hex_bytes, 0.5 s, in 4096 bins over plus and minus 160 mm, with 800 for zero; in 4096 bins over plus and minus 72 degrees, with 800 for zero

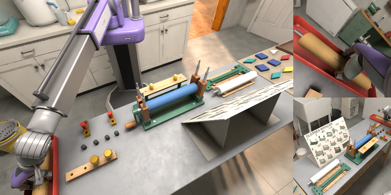R -442 551 81, 0 100 0, -91 0 -42, 44, tips 15 18 122, 23 77 123, 6 77 123, -8 30 73, -17 31 64. Base. Camera 586, -6 76 65, 100 7 0

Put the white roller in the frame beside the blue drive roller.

7E87F464B8008008006647FF78B80680485A80180189580A80380C82C7E97FC82B800800800
